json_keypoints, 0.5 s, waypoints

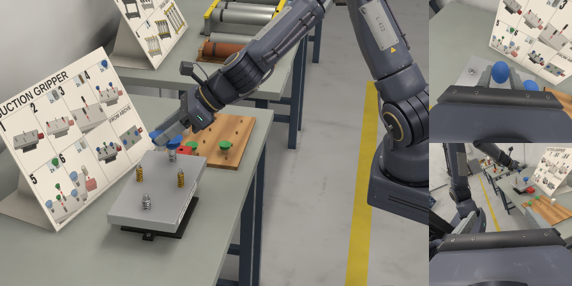R 394 -135 321, -13 95 -27, 98 8 -20, 110. L 504 519 208, 61 46 -64, 60 -80 1, 38. Camera -351 1575 951, 49 -72 -49, -82 -57 1
{"right": {"points": [409.5, -249.4, 352.6, 330.2, -140.0, 333.4, 457.3, -129.7, 307.8]}, "left": {"points": [430.2, 464.1, 285.2, 521.3, 496.2, 208.3, 486.3, 542.2, 207.9]}}

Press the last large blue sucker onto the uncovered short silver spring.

{"right": {"points": [409.5, -249.0, 352.6, 330.2, -139.6, 333.3, 457.3, -129.3, 307.7]}, "left": {"points": [406.4, 549.7, 254.5, 489.8, 597.5, 178.1, 452.2, 634.2, 178.1]}}
